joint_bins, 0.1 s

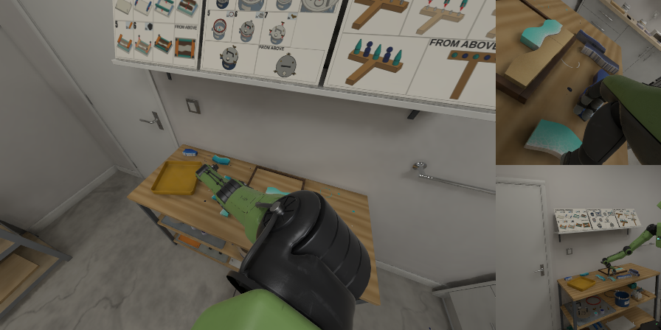R joints 38 21 29 -103 153, 428 -415 904, 0 0 -100, -99 -16 0, 59, tips 15 10 124, 24 83 125, 6 83 125, -10 41 66. Torso joints 912. Base. Head -57 46. Camera 94 -68 1668, 38 -59 -72, -84 -54 0

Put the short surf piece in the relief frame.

128 128 129 127 128 156 128 128 128 128 128 128 128 128 128 128 128 128 121 128 128 128 128 128
